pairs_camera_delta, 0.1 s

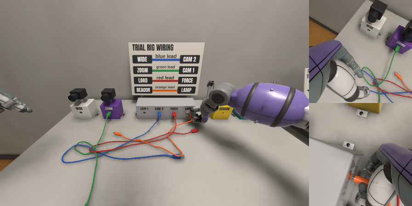R 175 70 557, -72 26 65, 64 60 47, 0, tips 15 36 104, 18 57 108, 7 45 63, -10 43 56. L -335 13 262, 66 61 43, 61 -11 -78, 10, tips 15 -29 124, 15 -65 126, 6 -43 74, -10 -40 66. Base. Camera 390, 0 -85 -52

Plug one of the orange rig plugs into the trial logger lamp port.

R: position x=-2 y=-8 z=+5 rotation rx=+0.5 ry=-0.4 rz=-0.3 thumb thumb_x=+6 thumb_y=+18 thumb_z=-11 index index_x=+4 index_y=-19 index_z=-13 middle middle_x=+0 middle_y=+0 middle_z=+0 ring ring_x=+0 ring_y=+0 ring_z=+0 | L: position x=+0 y=+0 z=+2 rotation rx=-0.1 ry=+0.0 rz=+0.0 grip=-1 thumb thumb_x=+0 thumb_y=+0 thumb_z=+0 index index_x=+0 index_y=+0 index_z=+0 middle middle_x=+0 middle_y=+0 middle_z=+0 ring ring_x=+0 ring_y=+0 ring_z=+0 | base forward=+0 left=+0 turn_left=+0.0
